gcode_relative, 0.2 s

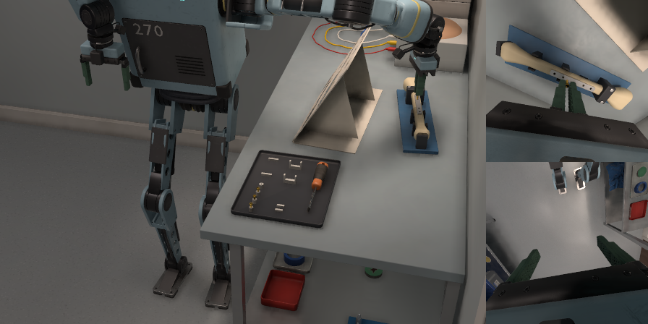R 278 -110 203, 0 0 -100, 0 100 0, 110. L -61 741 122, -1 0 -100, -94 -35 1, 8. Base. Camera 1792 782 1060, -79 -26 -55, -29 96 -2

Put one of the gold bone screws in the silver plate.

T2 G91 G1 X-42.3 Y-2.9 Z-8.9 A-0.3 B-0.2 C10.3 S0.2
